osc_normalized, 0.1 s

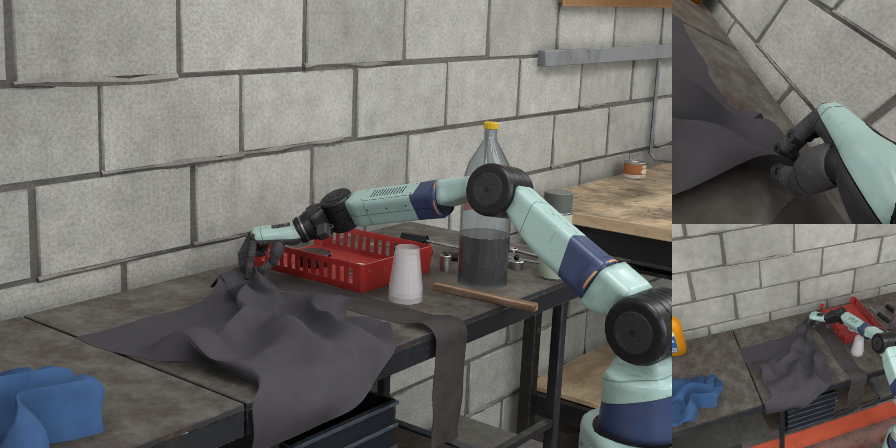R 712 -476 937, 44 -1 -90, 90 0 44, 0, tips 14 35 124, 24 49 125, 7 51 126, -10 43 56, -22 42 51. Camera 687 1647 1524, -7 -97 -22, -100 7 2

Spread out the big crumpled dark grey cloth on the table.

[0.000, 0.000, 0.000, 0.000, 0.000, 0.000, 1.00, -0.012, -0.125, 0.069, 0.031, 0.113, 0.050, 0.006, 0.094, 0.038, 0.000, 0.000, 0.000, -0.004, 0.005, 0.017]
